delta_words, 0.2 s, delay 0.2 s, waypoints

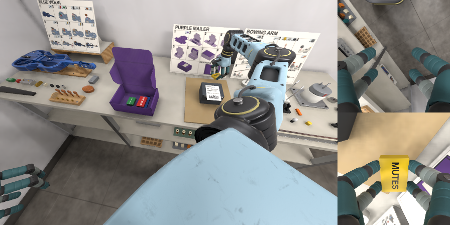R 323 469 629, 0 100 0, -44 0 90, 35, tips 18 -25 130, 19 26 131, -19 26 131, -19 -25 131. L -373 364 1, 10 99 9, -69 14 -71, 50, tips 19 33 131, 19 -33 131, -19 -33 131, -19 33 131. Base. Head -45 55. Camera 541, 0 82 57, 100 0 0

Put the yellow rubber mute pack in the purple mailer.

R up 40 tipaway 0 close 15t500514496i500478493m500478493r500521493 L left 1 tipaway 0 open 1i500499501m500501500r500500500 B500500501 E501500
